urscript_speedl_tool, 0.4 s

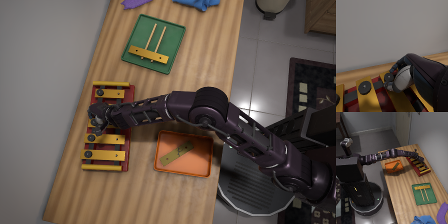R -278 807 173, -41 86 -31, -60 0 80, 17, tips 12 18 104, 14 59 106, 6 37 57, -9 34 51, -18 34 46. Base. Camera 892, -1 97 25, 100 1 0

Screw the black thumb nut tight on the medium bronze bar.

speedl(in_tool([0.002, 0.005, 0.001, 0.43, -0.19, -0.77]), a=5)
rq_move(200)
set_thumb([0.000, 0.000, 0.000])
set_index([0.000, 0.000, 0.000])
set_middle([0.000, -0.001, 0.011])
set_ring([0.000, 0.000, 0.003])
set_little([0.002, -0.003, 0.006])
set_base([0.000, 0.000, 0.000])
